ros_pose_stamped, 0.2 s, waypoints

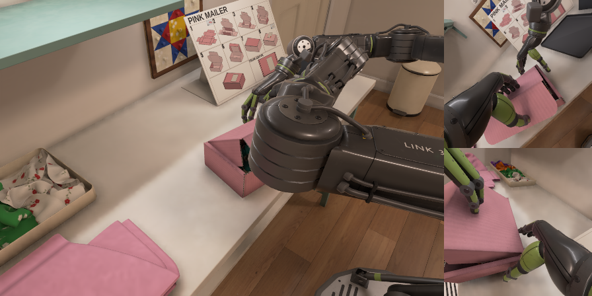R 540 -132 65, -28 38 -88, 81 59 0, 96, tips 15 -12 123, 21 102 125, 4 106 125, -13 107 122, -28 105 102. L 451 -35 154, 1 0 -100, -93 37 -1, 68, tips 15 -5 124, 21 -89 126, 4 -88 125, -13 -87 122, -27 -87 110. Base. Camera 274 599 596, 38 -67 -64, -87 -50 0
right_pose: {position: {x: 0.5399, y: -0.1324, z: 0.0655}, orientation: {x: -0.437, y: -0.866, z: -0.110, w: 0.217}}
right_gripper: {position: 0.0960}
right_thumb: {thumb_x: 0.0147, thumb_y: -0.0122, thumb_z: 0.1229}
right_index: {index_x: 0.0208, index_y: 0.1017, index_z: 0.1255}
right_middle: {middle_x: 0.0039, middle_y: 0.1059, middle_z: 0.1254}
right_ring: {ring_x: -0.0125, ring_y: 0.1066, ring_z: 0.1217}
right_little: {little_x: -0.0279, little_y: 0.1046, little_z: 0.1020}
left_pose: {position: {x: 0.4510, y: -0.0347, z: 0.1543}, orientation: {x: -0.562, y: 0.827, z: -0.005, w: 0.004}}
left_gripper: {position: 0.0683}
left_thumb: {thumb_x: 0.0153, thumb_y: -0.0054, thumb_z: 0.1245}
left_index: {index_x: 0.0212, index_y: -0.0890, index_z: 0.1256}
left_middle: {middle_x: 0.0043, middle_y: -0.0882, middle_z: 0.1255}
left_ring: {ring_x: -0.0125, ring_y: -0.0874, ring_z: 0.1217}
left_little: {little_x: -0.0272, little_y: -0.0875, little_z: 0.1097}
base: {forward: 0.0000, left: 0.0000, turn_left: 0.000}

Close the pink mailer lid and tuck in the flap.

right_pose: {position: {x: 0.5401, y: -0.1328, z: 0.0660}, orientation: {x: -0.437, y: -0.866, z: -0.110, w: 0.217}}
right_thumb: {thumb_x: 0.0148, thumb_y: -0.0116, thumb_z: 0.1232}
right_index: {index_x: 0.0209, index_y: 0.1054, index_z: 0.1245}
right_middle: {middle_x: 0.0039, middle_y: 0.1061, middle_z: 0.1254}
right_ring: {ring_x: -0.0124, ring_y: 0.1058, ring_z: 0.1218}
right_little: {little_x: -0.0275, little_y: 0.1041, little_z: 0.1027}
left_pose: {position: {x: 0.4528, y: -0.0332, z: 0.1491}, orientation: {x: -0.558, y: 0.827, z: -0.056, w: 0.038}}
left_gripper: {position: 0.0583}
left_thumb: {thumb_x: 0.0153, thumb_y: -0.0133, thumb_z: 0.1245}
left_index: {index_x: 0.0212, index_y: -0.0863, index_z: 0.1256}
left_middle: {middle_x: 0.0040, middle_y: -0.0865, middle_z: 0.1249}
left_ring: {ring_x: -0.0126, ring_y: -0.0837, ring_z: 0.1217}
left_little: {little_x: -0.0275, little_y: -0.0858, little_z: 0.1092}
base: {forward: -0.0001, left: -0.0002, turn_left: 0.000}
